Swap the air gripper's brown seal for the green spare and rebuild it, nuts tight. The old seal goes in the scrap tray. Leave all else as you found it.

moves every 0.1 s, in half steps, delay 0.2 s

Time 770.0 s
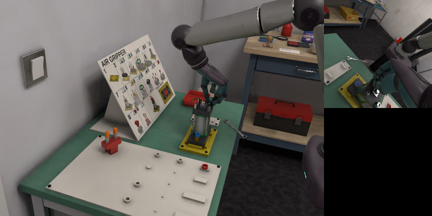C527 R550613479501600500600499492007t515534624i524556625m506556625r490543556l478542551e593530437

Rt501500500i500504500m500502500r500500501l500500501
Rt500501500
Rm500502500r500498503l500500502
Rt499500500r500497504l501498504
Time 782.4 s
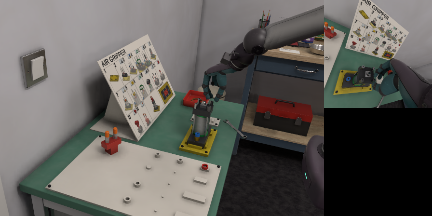C527 R551609479501600499425502566014t515532624i523561626m506562625r490540566l478540558e643515430

R501498504502438502500
R501496504502438502500
R500496502502432502500
R500496502500426502500
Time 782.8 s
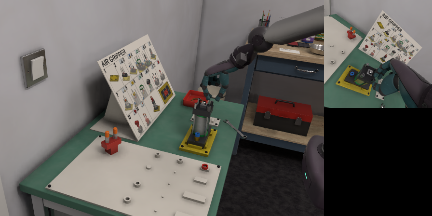C527 R551609479501600499407501537014t515532624i523561626m506562625r490540566l479539559e642515430

R498496500499420504500
R498496502499406504500
R498498502499386504500
R498498502499368504500
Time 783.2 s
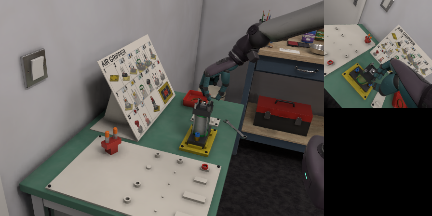C527 R551609479501600500400501496014t515532624i523561626m506562625r490540566l479539559e634515431

R498498502499356504500
R500500502500350502500
R502500502498348502500e381548559
R504506501498346500500
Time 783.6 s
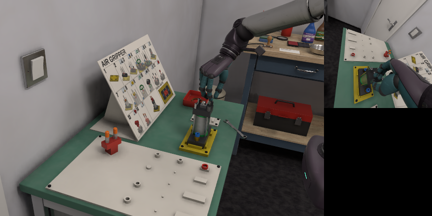C527 R550609480500600501429501429014t515532624i523561626m506562625r490540566l479539559e615519438

R504512501498346498500
R504520501498358498500
R502526500498378498500
R502522500498412498500e465526524
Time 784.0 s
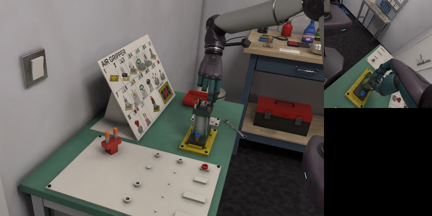C527 R550610480498600500505501400015t515532624i523561626m506562625r490540566l479539559e600527446

R502514500500448498500e482514516
Re495506509
hold
hold
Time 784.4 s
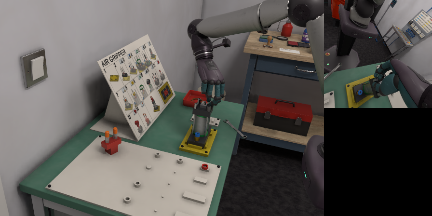C527 R550613480499600499541500409015t515532624i523561626m506562625r490540566l479539559e596530449

hold
Rt500501500i500498500m500499500
Rt500505500i500494500m500495500
hold
Rt500505500i500494500m500495500
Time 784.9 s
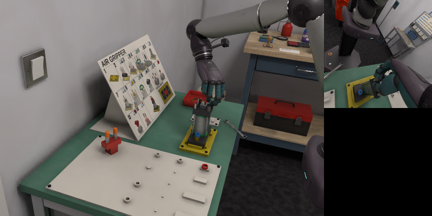C527 R550613480500600500543500410012t515533624i524559626m506560625r490540566l479539559e596530449

Rt500504500i500499499m500495500
Rm500495500
Rt500501499i500496499m500499499
Rt501505498i499493499m500498498r500500499l500500499
